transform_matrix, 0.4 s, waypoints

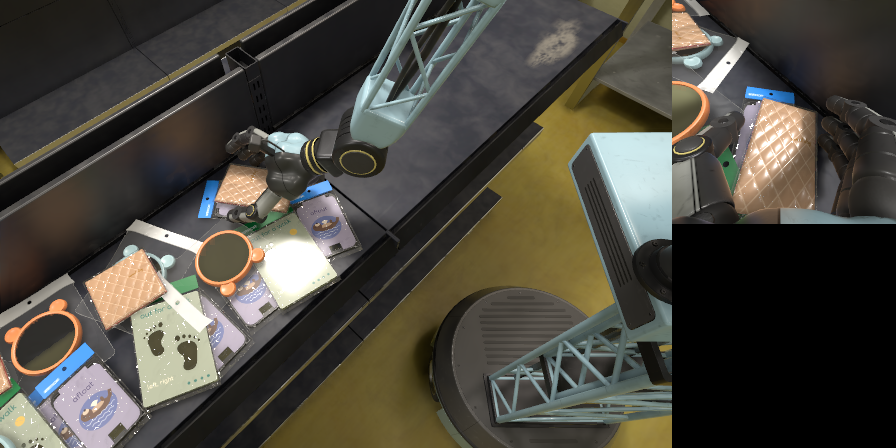R 192 806 36, 14 81 -57, 98 -6 16, 107, tips 0 -67 176, 30 64 178, 0 64 178, -30 64 178. Camera -266 609 670, 50 2 -87, 1 -100 -2
matrix: -0.098 0.985 0.144 0.192 0.588 -0.060 0.807 0.806 0.803 0.164 -0.573 0.036; gripper: 0.107; thumb: 0.000 -0.067 0.176; index: 0.030 0.064 0.178; middle: 0.000 0.064 0.178; ring: -0.030 0.064 0.178

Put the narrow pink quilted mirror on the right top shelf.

matrix: -0.101 0.984 0.147 0.188 0.588 -0.060 0.806 0.806 0.802 0.168 -0.573 0.037; gripper: 0.082; thumb: 0.000 -0.053 0.176; index: 0.030 0.050 0.178; middle: 0.000 0.050 0.178; ring: -0.030 0.051 0.178
